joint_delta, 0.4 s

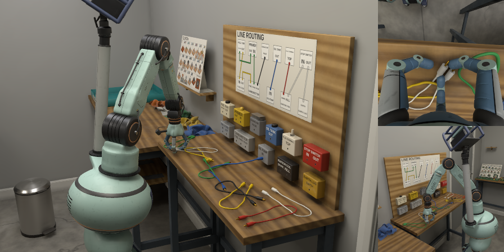R joints -44 28 119 -11 29 -10, 290 299 1, 0 0 -100, 46 89 0, 33, tips 0 -24 132, 21 13 133, -21 12 132. Torso joints 280. Base. Camera -287 -1497 714, 32 90 -29, 94 -35 -2

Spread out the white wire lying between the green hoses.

R500500501500499500482t500511500i490494500m510494500 B500500500
